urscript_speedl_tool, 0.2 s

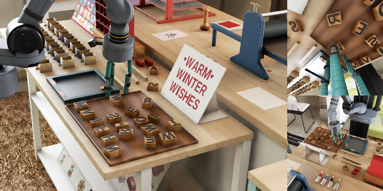R -89 706 1489, -8 98 20, 40 21 -89, 58. Base. Camera 766, 1 44 90, 100 -1 0

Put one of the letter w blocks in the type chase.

speedl(in_tool([0.003, -0.005, 0.016, 0.01, -0.01, -0.04]), a=5)
rq_move(139)
set_base([0.000, 0.000, 0.00])
